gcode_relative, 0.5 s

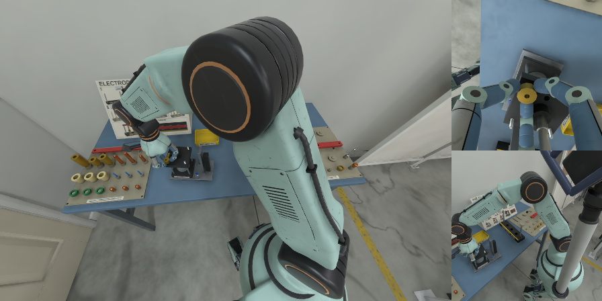R 427 269 1010, 0 0 -100, 81 -58 0, 22, tips 0 -18 147, 16 10 147, -18 10 147. Base. Head -24 54. Camera 39 180 1520, 53 -24 -81, -41 -91 0

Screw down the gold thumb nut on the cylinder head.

G91 G1 X-0.7 Y0.1 Z0.2 A0.0 B0.0 C-19.5 S4.4
M100 (thumb) 0.0 12.6 -5.2
M100 (index) -13.1 -6.9 -7.5
M100 (middle) 15.6 -9.1 -8.1
